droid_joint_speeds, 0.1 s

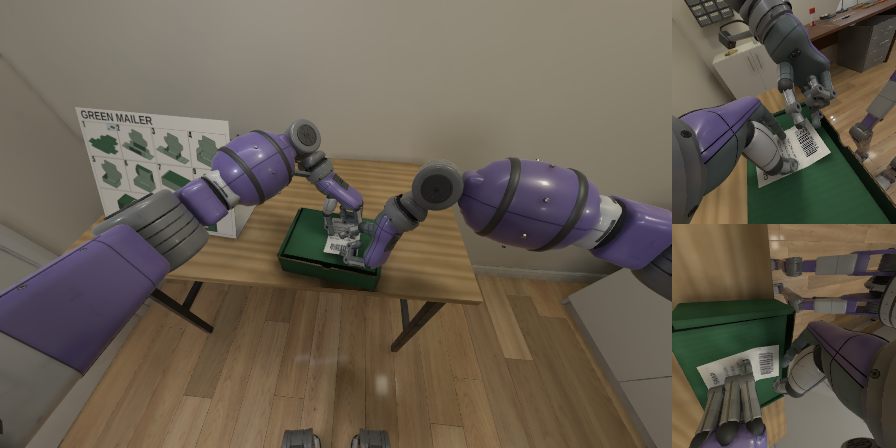R joints 92 47 -81 113 96 -60 -156, 439 -18 913, 41 76 -50, -74 -4 -67, 11, tips 15 28 124, 15 65 125, 6 43 74, -10 41 66. L joints 90 14 -64 60 100 -88 -56, 490 -14 890, -30 5 -95, 21 98 -2, 22, tips 16 -21 125, 15 -73 126, 7 -44 75, -10 -40 66. Torso joints 431. Base. Head 0 50. Camera 163 0 1309, 64 0 -76, 0 -100 0

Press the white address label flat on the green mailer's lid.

[0.01, 0.05, 0.02, 0.07, 0.01, -0.01, 0.03, 0.88, 0.000, 0.000, 0.000, 0.000, 0.000, 0.000, 0.000, 0.000, 0.000, 0.000, 0.000, 0.000, 0.00, 0.00, 0.00, 0.00, 0.00, 0.00, 0.00, 0.78, 0.000, 0.000, 0.000, 0.000, 0.000, 0.000, 0.000, 0.000, 0.000, 0.000, 0.000, 0.000, 0.000, 0.000, 0.000, 0.00, 0.00, 0.00]
